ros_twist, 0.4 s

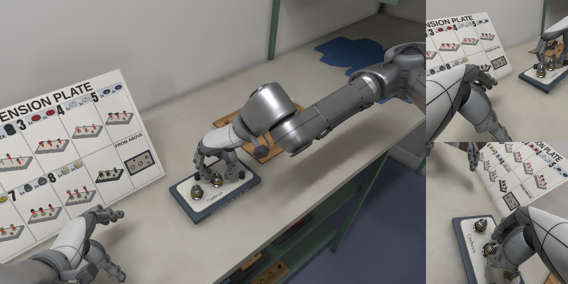R 540 -143 64, 0 0 -100, 82 57 0, 31, tips 15 27 135, 25 74 135, 7 74 135, -10 43 71. L 532 127 78, -6 -45 -89, -91 40 -15, 104, tips 9 10 133, 25 -112 135, 6 -113 135, -11 -113 131. Base. Camera 189 160 601, 56 -47 -68, -67 -74 -4

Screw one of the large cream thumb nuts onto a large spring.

right_twist: {linear: {x: 0.003, y: -0.013, z: 0.096}, angular: {x: -0.01, y: 0.00, z: -0.01}}
right_gripper: {position: 0.034}
right_thumb: {thumb_x: 0.000, thumb_y: 0.000, thumb_z: 0.000}
right_index: {index_x: 0.000, index_y: 0.004, index_z: 0.001}
right_middle: {middle_x: -0.002, middle_y: 0.007, middle_z: 0.000}
right_ring: {ring_x: 0.000, ring_y: 0.000, ring_z: 0.000}
left_twist: {linear: {x: 0.000, y: 0.000, z: 0.000}, angular: {x: 0.00, y: 0.00, z: 0.00}}
left_gripper: {position: 0.104}
left_thumb: {thumb_x: 0.000, thumb_y: 0.000, thumb_z: 0.000}
left_index: {index_x: 0.000, index_y: 0.000, index_z: 0.000}
left_middle: {middle_x: 0.000, middle_y: 0.000, middle_z: 0.000}
left_ring: {ring_x: 0.000, ring_y: 0.000, ring_z: 0.000}
cmd_vel: {linear: {x: 0.000, y: 0.000}, angular: {z: 0.000}}
